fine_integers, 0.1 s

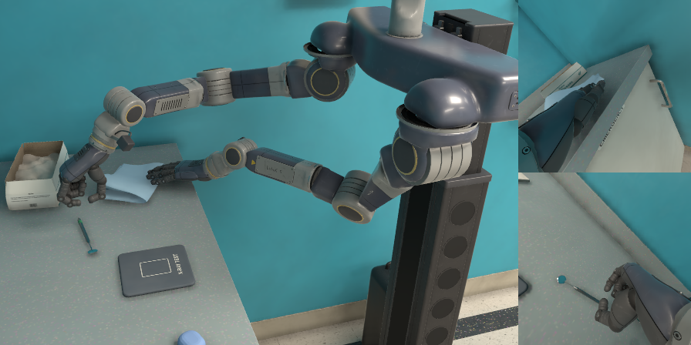R 654 -185 946, 0 0 -100, 99 17 0, 6, tips 17 31 105, 18 60 106, 6 43 73, -10 40 65, -22 39 59. L 405 -357 844, 19 -24 -95, -75 59 -30, 30, tips 56 -104 74, 26 -144 97, 4 -154 102, -18 -145 97, -39 -121 88. Camera 604 929 1584, -26 -85 -46, -96 29 1
65444,-18550,94618,-20205,-24016,60,561,1714,3123,10502,1842,6045,10567,604,4323,7314,-970,4023,6503,-2150,3904,5871,40478,-35749,84387,-13078,27367,-4682,3007,5569,-10371,7418,2644,-14400,9661,418,-15355,10169,-1790,-14523,9744,-3905,-12068,8818

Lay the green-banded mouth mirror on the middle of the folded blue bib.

66023,-18112,93224,-20215,-24014,50,931,1718,2941,10674,1778,6492,10800,611,4326,7431,-972,4056,6654,-2067,3933,5942,40361,-35642,83849,-13191,27496,-4342,1523,5567,-10367,7424,2634,-14396,9667,354,-14508,11049,-1784,-14519,9750,-3952,-12296,8479
